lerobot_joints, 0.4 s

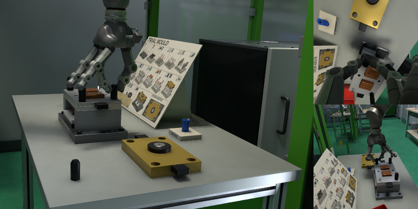R joints 11 34 -20 106 4 49 118, 530 -247 152, 0 0 -100, -99 -14 0, 17, tips 0 -21 176, 30 125 157, 0 19 178, -30 121 160. Torso joints 809. Camera 41 -1190 340, 55 81 -22, 83 -55 5
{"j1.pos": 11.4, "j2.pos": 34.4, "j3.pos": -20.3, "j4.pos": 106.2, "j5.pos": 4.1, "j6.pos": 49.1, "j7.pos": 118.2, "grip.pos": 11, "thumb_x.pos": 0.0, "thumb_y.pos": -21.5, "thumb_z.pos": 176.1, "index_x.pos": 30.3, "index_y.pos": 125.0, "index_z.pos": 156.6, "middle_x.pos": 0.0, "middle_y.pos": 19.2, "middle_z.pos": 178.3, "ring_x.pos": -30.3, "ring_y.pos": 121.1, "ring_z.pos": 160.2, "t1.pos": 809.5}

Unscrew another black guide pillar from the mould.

{"j1.pos": 14.9, "j2.pos": 33.8, "j3.pos": -16.0, "j4.pos": 106.2, "j5.pos": 0.5, "j6.pos": 48.5, "j7.pos": 103.1, "grip.pos": 0, "thumb_x.pos": 0.0, "thumb_y.pos": -3.2, "thumb_z.pos": 167.6, "index_x.pos": 30.3, "index_y.pos": 115.8, "index_z.pos": 164.2, "middle_x.pos": 0.0, "middle_y.pos": -9.5, "middle_z.pos": 164.3, "ring_x.pos": -30.3, "ring_y.pos": 113.1, "ring_z.pos": 166.6, "t1.pos": 809.5}
